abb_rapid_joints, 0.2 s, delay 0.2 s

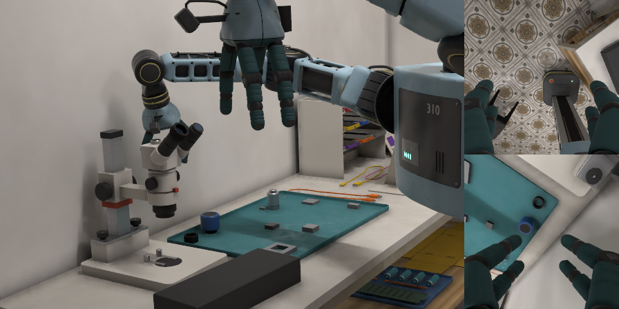R joints 118 68 -117 68 85 -105 16, 443 -572 214, -21 -22 -95, 92 -37 -12, 46, tips 19 -31 131, 19 31 131, -19 31 131, -19 -31 131. L joints 132 34 -102 66 -63 115 -56, 495 237 430, 0 0 -100, 0 -100 0, 112, tips 19 66 131, 19 -66 131, -19 -66 131, -19 66 131. Torso joints 625. Base. Camera 773 1108 567, -27 -94 -20, -96 28 -5
T_ROB_R: MoveAbsJ [118.3,68.4,-116.6,68.0,85.5,-105.2,16.0], vmax, fine, tool0;
T_ROB_R: g_MoveTo 45.9;
T_ROB_R: Set_thumb [18.6,-31.3,131.3];
T_ROB_R: Set_index [18.6,30.8,130.6];
T_ROB_R: Set_middle [-18.6,30.8,130.9];
T_ROB_R: Set_ring [-18.6,-31.0,131.2];
T_ROB_L: MoveAbsJ [132.0,34.5,-101.8,65.9,-62.8,115.1,-56.0], vmax, fine, tool0;
T_ROB_L: g_MoveTo 111.7;
T_ROB_L: Set_thumb [18.6,66.1,131.0];
T_ROB_L: Set_index [18.6,-66.1,131.0];
T_ROB_L: Set_middle [-18.6,-66.1,131.0];
T_ROB_L: Set_ring [-18.6,66.1,131.0];
Set_torso [625.1];
Set_base [0.0,0.0,0.0];

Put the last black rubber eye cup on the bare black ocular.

T_ROB_R: MoveAbsJ [107.2,82.7,-116.6,78.3,88.4,-87.4,46.4], vmax, fine, tool0;
T_ROB_R: g_MoveTo 46.2;
T_ROB_R: Set_thumb [18.6,-31.4,131.3];
T_ROB_R: Set_index [18.6,31.1,130.7];
T_ROB_R: Set_middle [-18.6,31.1,130.9];
T_ROB_R: Set_ring [-18.6,-31.3,131.2];
T_ROB_L: MoveAbsJ [131.9,34.4,-101.9,65.7,-62.8,115.1,-56.2], vmax, fine, tool0;
Set_base [-0.1,0.0,0.0];
